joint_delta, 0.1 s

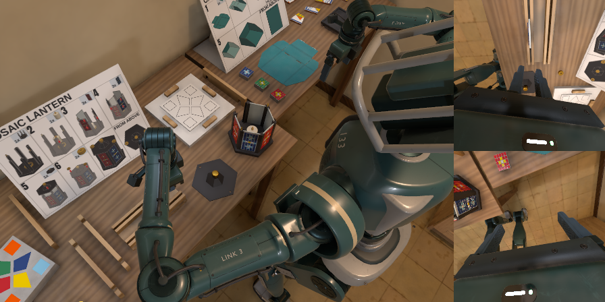R joints 101 74 -88 127 -80 98 -126, 343 -293 233, 0 0 -100, 0 -100 0, 110. L joints 105 76 -104 115 94 -89 118, 388 351 185, 0 0 -100, 98 -18 0, 23. Torso joints 381. Base. Camera 18 544 1039, 34 -38 -86, -67 -74 6

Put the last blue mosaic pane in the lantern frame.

L496540506476487490522500 B500500500
